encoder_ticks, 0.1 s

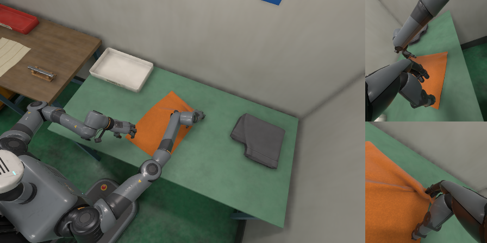R joints 69 23 -60 31 54 -47 33, 812 -211 25, -2 1 -100, 100 -8 -2, 96, tips 17 -12 122, 29 104 124, 6 105 125, -18 105 121. L joints 42 48 -49 136 46 -78 38, 452 3 137, 0 1 -100, -71 71 1, 46, tips 17 -15 124, 26 -78 125, 6 -78 125, -15 -78 121. Torso joints 606. Base. Camera 264 -420 1162, 39 20 -90, 59 -80 8
2829,2308,1363,2404,2660,1511,2419,96,17,-12,122,29,104,124,6,105,125,-18,105,121,2528,2598,1486,3595,2570,1164,2477,46,17,-15,124,26,-78,125,6,-78,125,-15,-78,121,606,0,0,2048

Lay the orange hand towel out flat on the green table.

2866,2254,1344,2286,2721,1539,2359,96,17,-11,122,29,104,124,6,107,124,-18,105,121,2528,2598,1486,3592,2571,1165,2476,46,17,-15,124,27,-78,125,6,-78,125,-15,-78,121,606,0,0,2048
